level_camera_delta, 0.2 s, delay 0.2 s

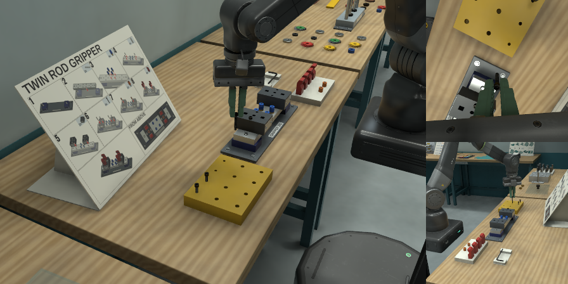R 62 475 891, -1 100 -1, -100 -1 -9, 8. Base. Camera 616, 1 53 85, 100 -1 0

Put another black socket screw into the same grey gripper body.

R537479566501396500492 B500500500
